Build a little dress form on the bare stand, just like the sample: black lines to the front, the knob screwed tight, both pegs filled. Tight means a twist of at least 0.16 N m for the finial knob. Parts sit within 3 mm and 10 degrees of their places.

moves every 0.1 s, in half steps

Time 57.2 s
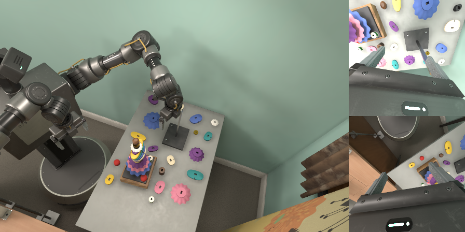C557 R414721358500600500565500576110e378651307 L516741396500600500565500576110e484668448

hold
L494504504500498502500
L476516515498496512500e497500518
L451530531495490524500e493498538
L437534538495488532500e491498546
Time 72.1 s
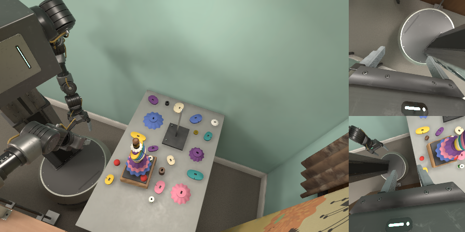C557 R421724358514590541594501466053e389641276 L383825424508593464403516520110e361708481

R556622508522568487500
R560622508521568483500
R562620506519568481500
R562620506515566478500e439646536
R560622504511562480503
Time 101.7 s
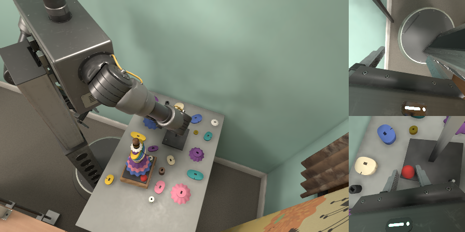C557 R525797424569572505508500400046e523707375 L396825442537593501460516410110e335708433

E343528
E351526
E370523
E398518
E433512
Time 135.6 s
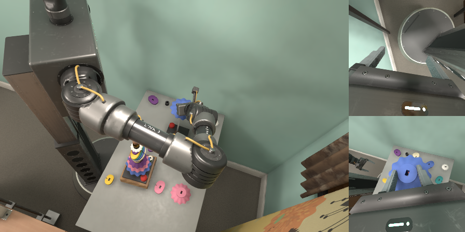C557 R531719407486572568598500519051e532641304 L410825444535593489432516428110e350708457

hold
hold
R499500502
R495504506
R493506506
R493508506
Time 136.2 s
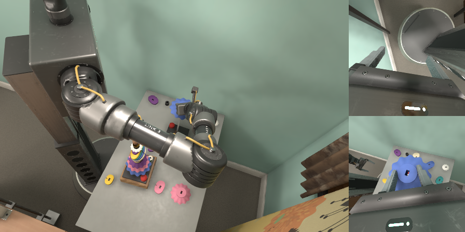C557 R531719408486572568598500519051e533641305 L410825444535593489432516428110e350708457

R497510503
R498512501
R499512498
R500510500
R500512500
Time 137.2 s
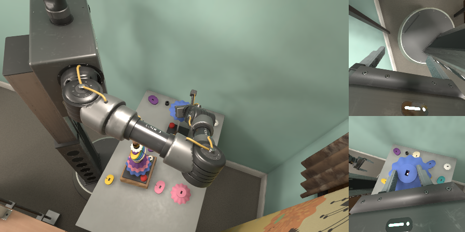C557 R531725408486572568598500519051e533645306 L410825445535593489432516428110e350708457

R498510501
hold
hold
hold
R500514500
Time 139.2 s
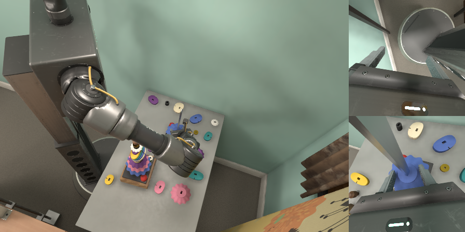C557 R530784408486571569598500520064e526683324 L410825444535593489432516428110e350708457

hold
hold
hold
R502490491
R505478480499500498500
R510462455
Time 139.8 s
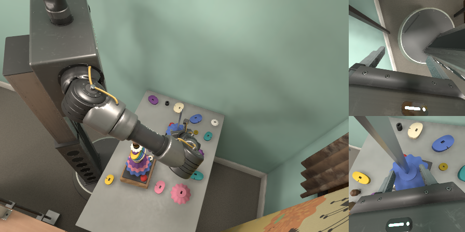C557 R531781406487572568598500520064e526682322 L410825445535593488432516428110e350708457

R511454432
R511458401500504500500
R509472383500508500505e482456409
R510484370501514502500
R512492371501516502500
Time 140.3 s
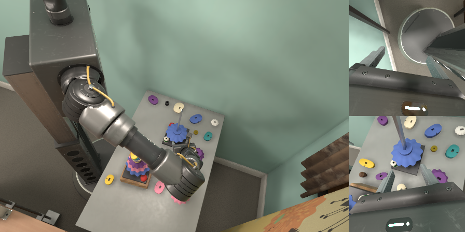C557 R533773383490572569599499514069e523671302 L410825444535593489432516428110e350708457

R510500370500518500500
R510502372500518500500
R510508370500518500500
R511512368500518500500
R508518371500518500504
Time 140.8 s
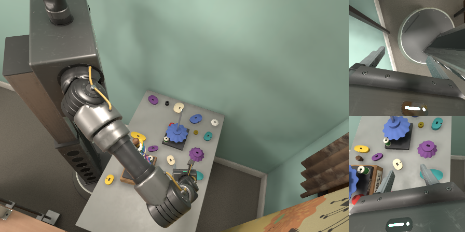C557 R536775347502572570600500497069e511667284 L410825444535593489432516428110e350708457

R510524376500516500500
R507532388500512500500
R506538407500508500497
R503538439
R501532468
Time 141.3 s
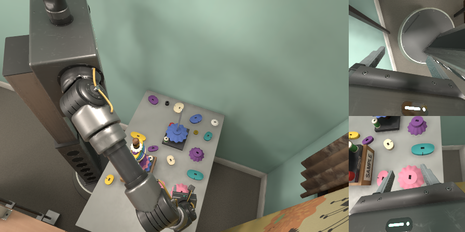C557 R537782325507572569599500490070e504671279 L410825444535593489432516428110e350708457

R502518491
hold
hold
hold
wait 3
R499502502
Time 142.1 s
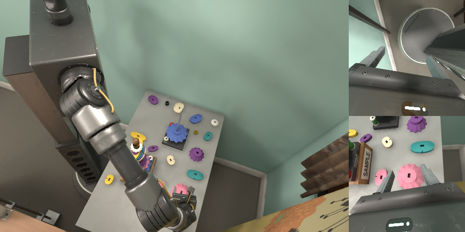C557 R537785323507572569599500490070e503674280 L410825444535593489432516428110e350708457

R497504503500502500500
hold
hold
hold
hold
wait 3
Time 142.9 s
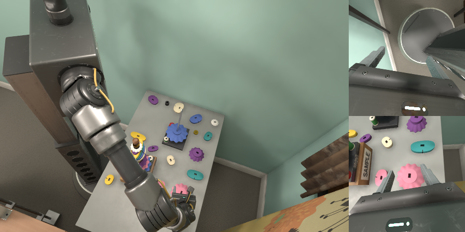C557 R537785324508572569599500489070e503674280 L410825444535593489432516428110e350708457

R500510500
R500524500
R501544502
R500556500
R501552502
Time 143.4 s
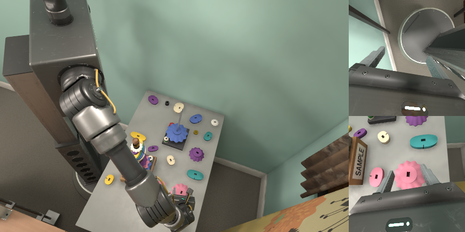C557 R537793324508572569599500489070e502682285 L410825444535593489432516428110e350708457

R500536500
R500520500
hold
hold
hold
R500500500498500501479
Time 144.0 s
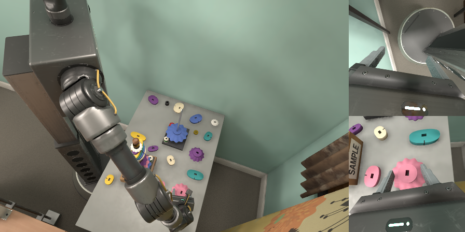C557 R537798324508572569599500489070e501688289 L410825444535593489432516428110e350708457

hold
R500500500
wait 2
R500500500500500500497
hold
R500500500500500500497
R500500500500500500497
R500498500500500500497
R500486500500500500497
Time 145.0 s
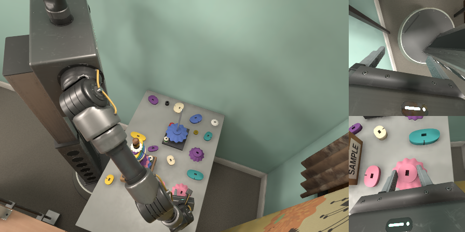C557 R537798324508572569599500489051e501688289 L410825444535593489432516428110e350708457

R500466500500500500497
R502432501500500500497
R504402507500500500497
R508378514502498499497e517382445
R511368522502498499497
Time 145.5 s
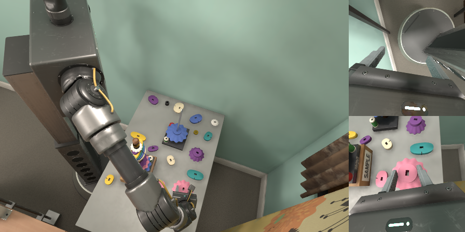C557 R538780325508572568599500489051e504669278 L410825444535593489432516428110e350708457

R518362532500498500497
R521366542501498502497
R526368555502498501497
R527376563502496501500
R528384575
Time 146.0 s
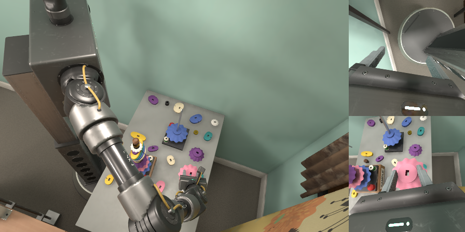C557 R543748336507572569599500490051e502647269 L410825444535593489432516428110e350708457

R527390586
R522400598500498500500
R516406606
R506420613500496500500e545476533
R496428620
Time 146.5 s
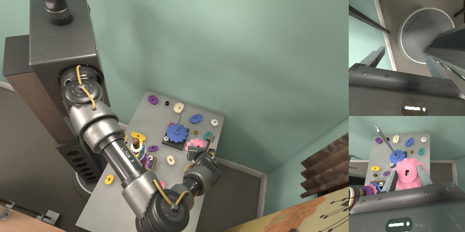C557 R548724360506572569600500492051e507640272 L410825444535593489432516428110e350708457

R478442625
R464452627500498500500
R447470626
R442484623e564504575
R441506613e562514582
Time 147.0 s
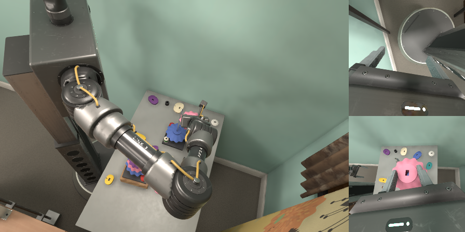C557 R540714388505573569600500493051e522639287 L410825445535593489432516428110e350708457

R450518600e555522582
R467526572e538528566
R484522546e524522545
R495512520
hold
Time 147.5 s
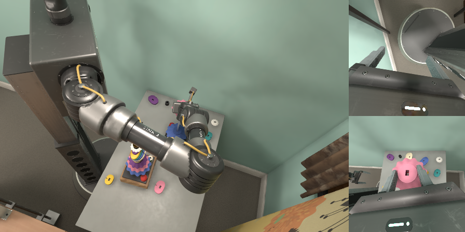C557 R531719407505572569600500493051e531644301 L410825445535593488432516428110e350708457

hold
hold
hold
hold
hold
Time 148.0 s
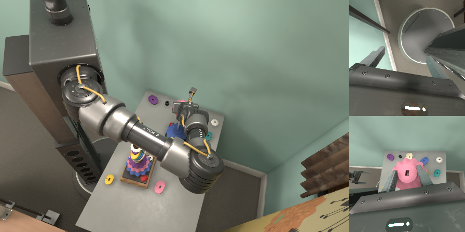C557 R531719407505572569600500493051e531644301 L410825445535593489432516428110e350708457

hold
R497504505
R496508507
R496516507
R499520502
R498524501
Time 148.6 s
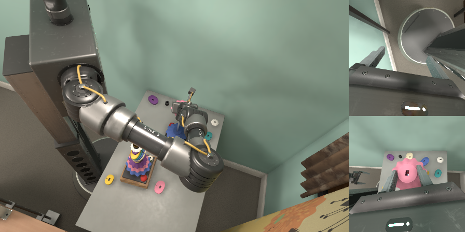C557 R531721408505572569600500493051e531646303 L410825445535593488432516428110e350708457

R500522500
R500524500
R500528500
R498546501
R498566501
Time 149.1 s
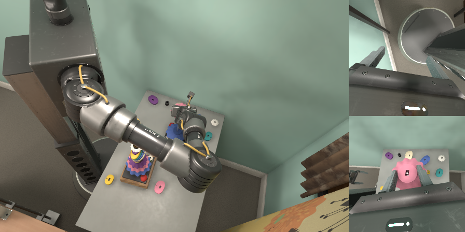C557 R531727408505572569600500493051e531651304 L410825444535593489432516428110e350708457

R500592500e495556518
R502610499
R500618500
R500620500
R500618500
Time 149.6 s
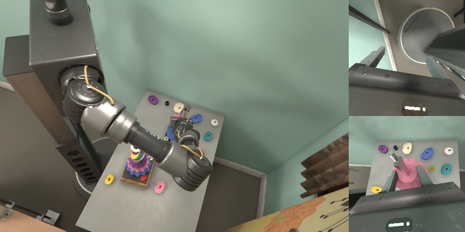C557 R531752408504572569600500494051e528668309 L410825444535593489432516428110e350708457

R500612500
R500592500e487554533
R500566500500500500497
R500538500500500500497
R500518500500500500513
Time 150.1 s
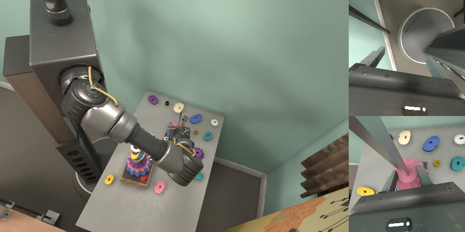C557 R531776408504572569600500494051e525681316 L410825445535593489432516428110e350708457

R500506500
hold
hold
hold
hold
R499488490
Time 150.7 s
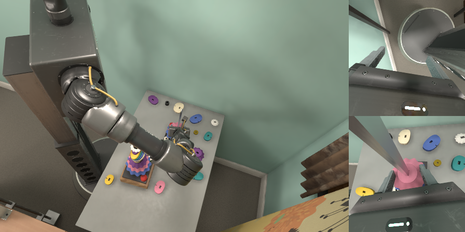C557 R531777409504572569600500494064e525681316 L410825445535593489432516428110e350708457

R501476475499500498500
R511460451499506498500
R527456429500516500503
R559474422500542500500
R585504427500566500506
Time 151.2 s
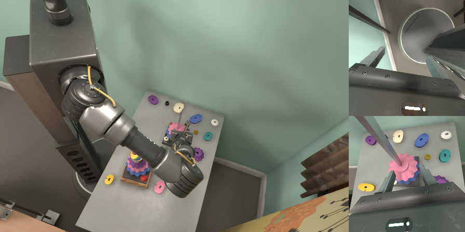C557 R534769398510572568599500486064e522675304 L410825445535593488432516428110e350708457

R600528435500582500500
R603542441502586499500e473542502
R593554448502578499500
R579560456499566498500
R552554472499542498500
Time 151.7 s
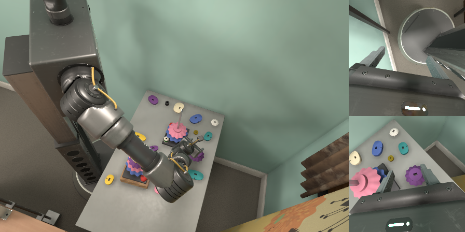C557 R559779382551572546567500426070e516684304 L410825445535593489432516428110e350708457

R529542485499520498500
R509524495
R502508499500502500500
hold
hold
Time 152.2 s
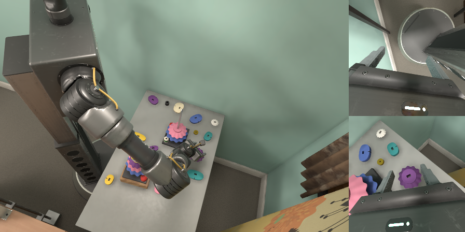C557 R563785380556572542560500420070e515688307 L410825445535593489432516428110e350708457

hold
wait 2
R501512502
R501524502
R499544502
R499558502
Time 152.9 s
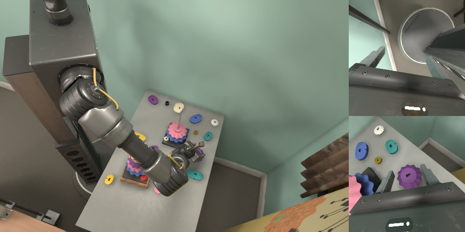C557 R563791380556572542560500420070e514691310 L410825444535593489432516428110e350708457

R497554503
R498536501
R499518498
R500508500
hold
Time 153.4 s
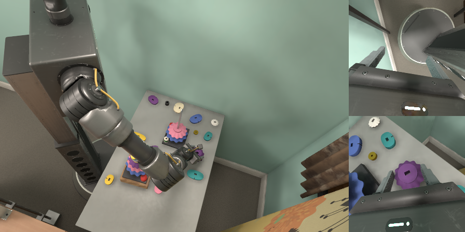C557 R562798380556572542560500420070e511697315 L410825444535593489432516428110e350708457

hold
R500500500500502500479
hold
R500500500500500500500
hold
hold
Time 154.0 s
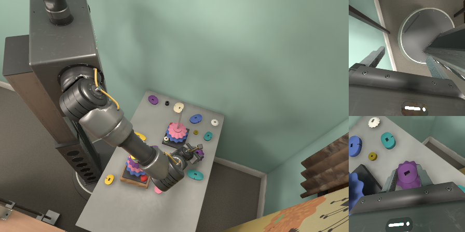C557 R563798380556572541560500420051e511697315 L410825445535593489432516428110e350708457

R500500500500500500496
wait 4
R500486500
R500468500
R498438501
R494414500500494500500
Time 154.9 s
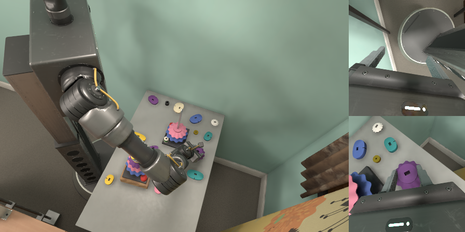C557 R562792380556572541560500420051e513693311 L410825445535593489432516428110e350708457

R486390502500480500500
R478384504500466500500e528408433
R473388506500450500500
R468400505501440502500
R462410505501436502500
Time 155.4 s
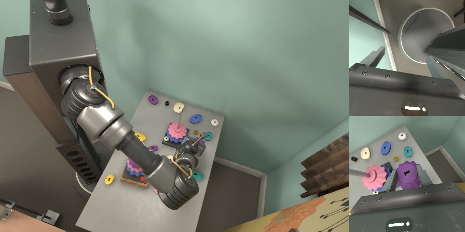C557 R557766381541572556581499441051e518673296 L410825444535593489432516428110e350708457

R456416505501436502500
R454418505501434502500
R451420504501434502500
R449420504501436502500
R447422505500436500500
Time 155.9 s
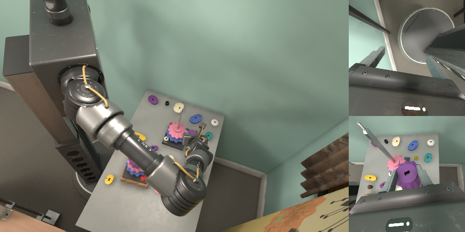C557 R545743382503572569600499497051e521656289 L410825444535593489432516428110e350708457

R443424506500436500500e521438508
R442426507501434502500
R443428511499436502500
R446428516499436502500
R450428523498436501500
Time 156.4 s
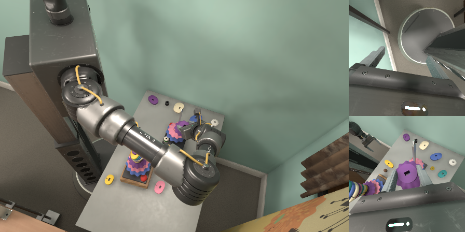C557 R531726384467572561587499549051e526642294 L410825444535593489432516428110e350708457

R460430533501434502500
R479438556501436502500
R498450578499442502500
R514478592498458501500
R520506590500478500500
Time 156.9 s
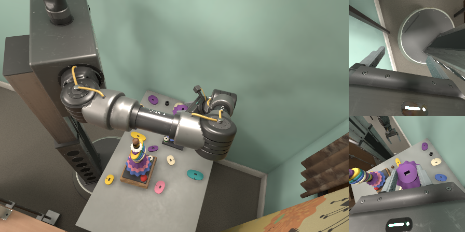C557 R529715401443572539557501582051e539631320 L410825445535593488432516428110e350708457

R511522566500492500500
R501524537
R495516512
hold
hold
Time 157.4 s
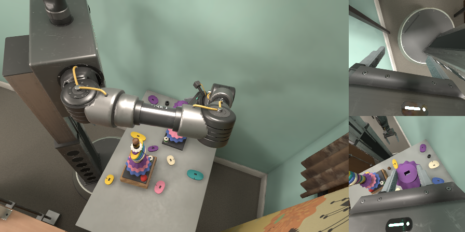C557 R529718408442572538556500583051e541634331 L410825444535593489432516428110e350708457

hold
hold
hold
hold
hold
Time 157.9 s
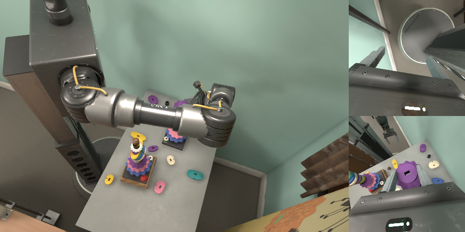C557 R529718408442572538556500583051e541634331 L410825445535593489432516428110e350708457

hold
R500502500
R498506501
R498510501
R500512500
R500512500
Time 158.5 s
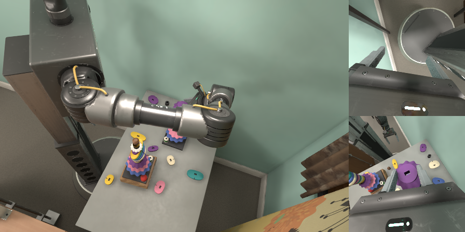C557 R529720408442572538556500583051e541635331 L410825445535593489432516428110e350708457

R500512500
R500512500
R500512500
R500512500
R500512500
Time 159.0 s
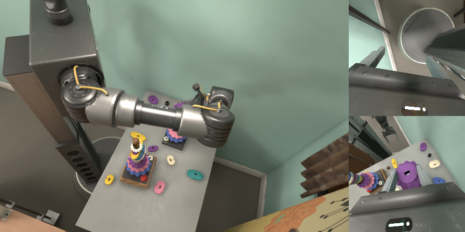C557 R529723408442572538556500583051e541637332 L410825445535593489432516428110e350708457

R500512500
R500512500
R500512500
R500508500
R500504500
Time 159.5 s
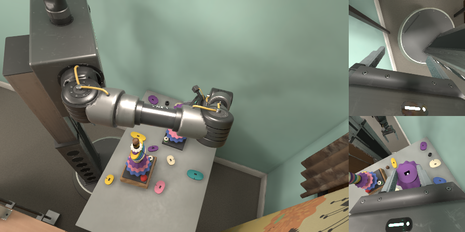C557 R529726408442572538556500583051e541639333 L410825445535593489432516428110e350708457

hold
hold
R500514500
R500532500
R500562500
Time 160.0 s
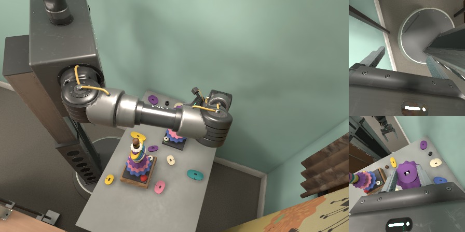C557 R529729408442572538556500583051e541641334 L410825445535593489432516428110e350708457

R500588500
R500606500
R500614500501500498500
R500614500
R500608500
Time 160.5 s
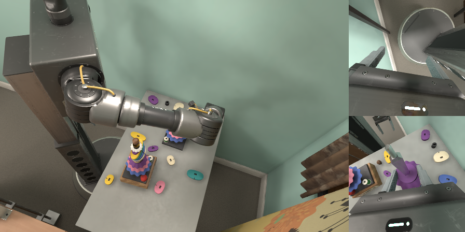C557 R529757408442572539555500583051e539658342 L410825445535593489432516428110e350708457

R500588500
R500564500
R500538500
R500520500500500500514
R500506500500500500513
